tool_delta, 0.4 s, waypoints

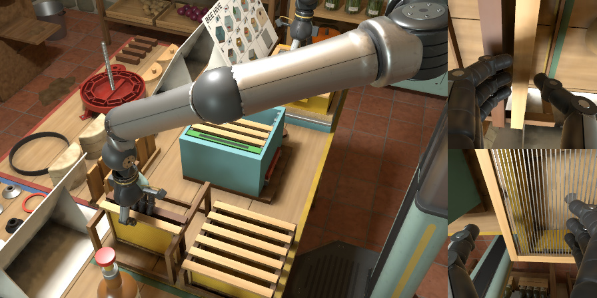R 247 840 1326, -8 98 -16, 45 18 88, 110, tips 0 -65 145, 23 63 147, 0 63 147, -23 63 147. L -230 913 713, 2 100 6, -38 6 -92, 26, tips 0 23 145, 23 -21 146, 0 -21 146, -23 -21 146. Base. Camera 1084, 0 69 72, 100 1 0

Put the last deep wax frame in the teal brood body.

R500500500500500500501t500500500i500500500m500500500r500500500 L500499511500500500491t500497500i500503500m500504500r500504500 B501500500
